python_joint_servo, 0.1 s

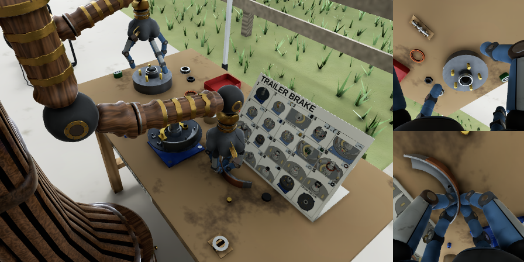R joints 3 -3 6 86 0 -83 -119, 501 -302 32, 0 0 -100, -35 94 1, 7, tips 0 -13 178, 12 2 178, 1 14 178, -11 -2 177. L joints 2 -1 -2 107 0 -106 1, 526 233 197, 0 0 -100, -100 1 0, 113, tips 0 66 179, 146 0 158, 0 -66 179, -144 0 159. Torso joints 675. Base. Camera 22 -794 797, 45 60 -66, 81 -59 0
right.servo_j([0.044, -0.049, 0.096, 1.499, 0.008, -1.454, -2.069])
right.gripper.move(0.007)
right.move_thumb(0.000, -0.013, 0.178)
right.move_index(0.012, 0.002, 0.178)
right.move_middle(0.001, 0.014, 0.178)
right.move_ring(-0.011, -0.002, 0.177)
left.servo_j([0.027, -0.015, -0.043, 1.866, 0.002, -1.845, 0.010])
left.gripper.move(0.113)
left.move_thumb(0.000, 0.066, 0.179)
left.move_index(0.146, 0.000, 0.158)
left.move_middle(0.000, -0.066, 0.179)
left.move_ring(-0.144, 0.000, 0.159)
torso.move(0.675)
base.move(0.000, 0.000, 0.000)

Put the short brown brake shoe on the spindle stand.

right.servo_j([0.044, -0.049, 0.096, 1.500, 0.009, -1.455, -2.069])
right.gripper.move(0.000)
right.move_thumb(0.000, 0.004, 0.168)
right.move_index(-0.011, -0.002, 0.163)
right.move_middle(0.000, -0.010, 0.162)
right.move_ring(0.007, 0.002, 0.165)
left.move_index(0.145, 0.000, 0.158)
left.move_ring(-0.147, 0.000, 0.157)
